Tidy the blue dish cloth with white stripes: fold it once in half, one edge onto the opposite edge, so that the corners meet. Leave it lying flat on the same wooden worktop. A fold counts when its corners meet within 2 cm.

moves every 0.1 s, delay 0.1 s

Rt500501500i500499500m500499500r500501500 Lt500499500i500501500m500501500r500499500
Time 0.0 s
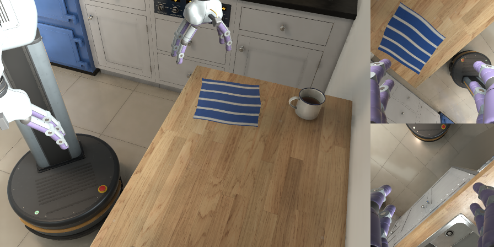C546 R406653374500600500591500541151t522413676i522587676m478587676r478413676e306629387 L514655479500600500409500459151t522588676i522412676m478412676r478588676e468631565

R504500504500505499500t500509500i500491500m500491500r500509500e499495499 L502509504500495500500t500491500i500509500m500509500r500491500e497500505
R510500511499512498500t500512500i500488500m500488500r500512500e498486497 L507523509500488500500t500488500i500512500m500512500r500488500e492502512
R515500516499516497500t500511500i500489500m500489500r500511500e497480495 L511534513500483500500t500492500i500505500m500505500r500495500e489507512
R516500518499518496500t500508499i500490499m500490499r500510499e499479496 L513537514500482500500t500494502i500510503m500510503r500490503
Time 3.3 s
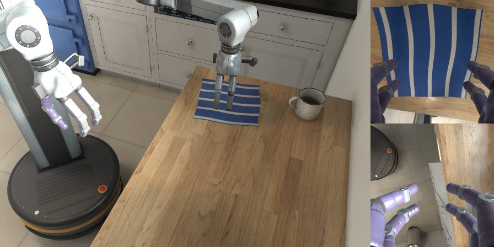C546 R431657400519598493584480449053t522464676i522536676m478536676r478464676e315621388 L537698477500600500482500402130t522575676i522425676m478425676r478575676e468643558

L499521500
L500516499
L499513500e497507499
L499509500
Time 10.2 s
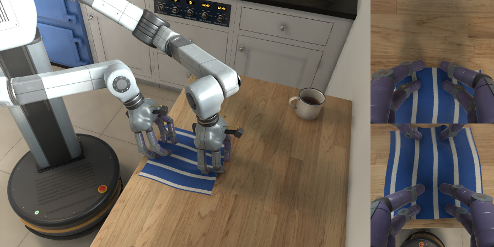C546 R485705419544588484466500406025t522478676i522523676m478535675r478466675e348648418 L526706404521598492465500406025t522522676i522477676m478468676r478529676e471653506

Rt500505500i500495500 Lt500495500i500505500m500505500r500495500
Rt500505500i500495500 Lt500495500i500505500r500495500
Rt500504500i500495500 Lt500495500i500505500m500505500
Rt500504500i500495500 Lt500495500i500505500r500495500
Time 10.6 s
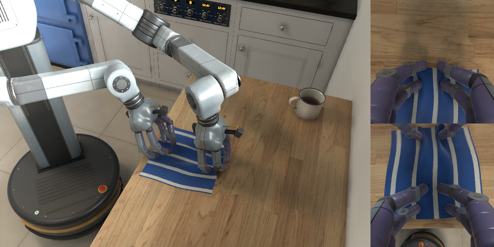C546 R485705419544588484466500406014t522484676i522517676m478535675r478466675e348648418 L526706404521598492465500406013t522516676i522483676m478470676r478525676e471653506

Rt500504500i500495500 Lt500495500i500505500m500499500
Rt500504500i500495500 Lt500495500i500505500m500499500r500496500
Rt500505500i500495500 Lt500495500i500505500r500496500
Rt500505500i500495500 Lt500495500i500505500r500496500
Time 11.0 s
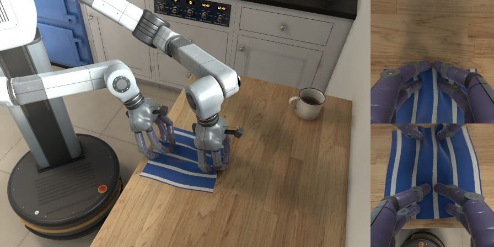C546 R485705419544588484466500406003t522489676i522512676m478535675r478466675e348648418 L526706404521598492465500406001t522509676i522489676m478470675r478522676e471653506

Rt500505500i500495500 Lt500495500i500505500m500499500r500496500
Rt500505500i500494500 Lt500495500i500506500r500496501
Rt500505500i500493499 Lt500495499i500507499r500496500
Rt500502499i500496498m500500501r500500501 Lt500495499i500508499m500499501r500496501
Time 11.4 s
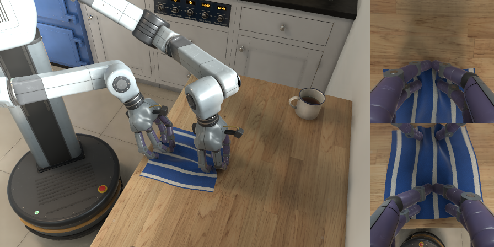C546 R485705419544588484466500406000t522493677i522509677m478535675r478466675e348648418 L526706404521598492465500406000t522506677i522491678m478469675r478519676e471653506

Rt500509496i500487494m500490499r500510499 Lr500495500
Rt500517491i500475487m500477495r500523495 Lm500499501
Rt500525486i500464478m500465488r500535488 Lr500495500
Rt500527485i500461476m500469488r500531488 Li500507497r500495500
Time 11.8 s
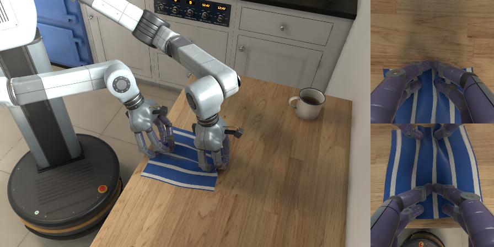C546 R484706419544588484466500406000t522494676i522508677m478522673r478479673e348648418 L526706404521598492465500406000t522507678i522491679m478469675r478515676e471653506

Rt500528485i500460476m500481492
Ri500459476m500489496r500510496 Lr500495500
Rt500503500i500494499m500512508r500488508 Lr500496500
Rm500510508r500490508 Lr500496500
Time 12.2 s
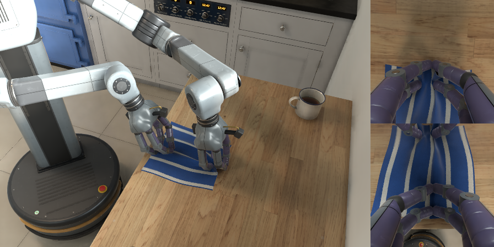C546 R484706419544588484465500406000t522495676i522508677m478508668r478493668e348648418 L526706404521598492465500406000t522507678i522492678m478470675r478511676e471653506

Rm500508506r500492506 Lr500496500
Rm500503504r500497504 Lr500496500
Rm500500502r500500502 Lr500496500
Rm500500502 Lr500496500
